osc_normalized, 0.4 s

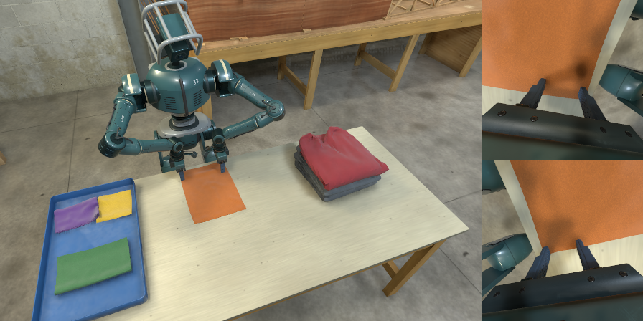R 245 -87 821, 0 0 -100, 100 -1 0, 50. L 253 125 821, 0 0 -100, -100 0 0, 64. Base. Camera 1325 -137 1938, -67 24 -70, 33 94 0

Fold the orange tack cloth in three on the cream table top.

[-0.027, 0.004, 0.140, -0.014, 0.005, 0.014, 0.26, -0.044, 0.015, 0.129, -0.005, -0.011, -0.001, 0.28, 0.000, 0.000, 0.000]
